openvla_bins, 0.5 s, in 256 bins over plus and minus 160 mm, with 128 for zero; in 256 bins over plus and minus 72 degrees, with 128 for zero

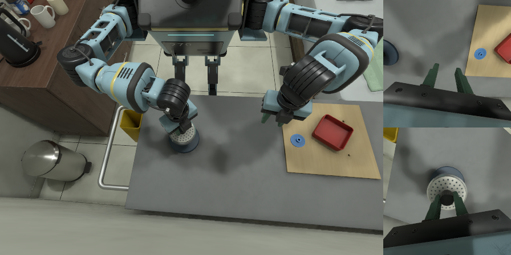R -34 5 656, 5 39 92, 79 -58 21, 29. L 252 -21 577, 5 39 92, 96 22 -14, 40. Base. Camera 709, -5 -39 -92

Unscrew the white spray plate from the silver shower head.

129 127 127 124 90 41 0 128 128 128 128 128 128 92 128 128 128
